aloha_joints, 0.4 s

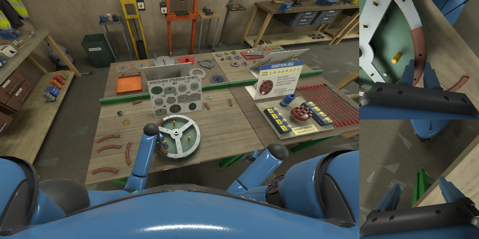R joints 50 -8 121 0 -113 -16, 269 -439 100, 0 0 -100, 56 83 0, 94. L joints -14 -3 113 0 -110 54, 398 138 82, 0 0 -100, -65 76 0, 25. Torso joints 789. Base. Camera 101 -2 848, 55 -1 -83, -2 -100 0
[-0.240, -0.059, 1.971, -0.003, -1.912, 0.949, 0.27, 0.868, -0.143, 2.113, -0.001, -1.969, -0.275, 1.00, 0.789, 0.000, 0.000, 0.000]

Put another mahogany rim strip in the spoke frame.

[-0.240, -0.067, 1.929, -0.002, -1.862, 0.948, 0.00, 0.863, -0.141, 2.111, -0.002, -1.969, -0.272, 1.00, 0.789, 0.000, 0.000, 0.000]
